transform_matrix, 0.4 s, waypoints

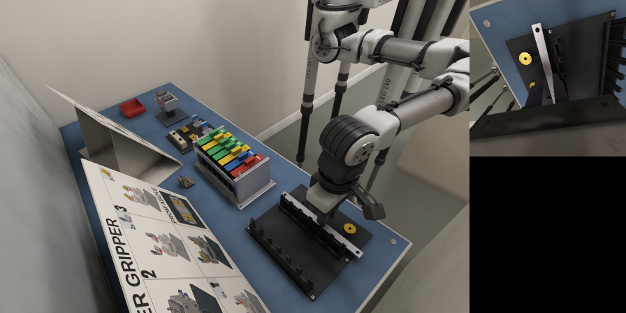R 643 297 59, -1 0 -100, 100 -3 -1, 20. Base. Camera 940 423 535, -39 -62 -68, -77 62 -12
matrix: 0.027 1.000 -0.005 0.643 1.000 -0.027 0.003 0.297 0.003 -0.005 -1.000 0.059; gripper: 0.020
base: 0.000 0.000 0.000

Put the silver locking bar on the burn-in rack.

matrix: 0.019 1.000 0.002 0.646 1.000 -0.019 -0.003 0.297 -0.003 0.002 -1.000 0.039
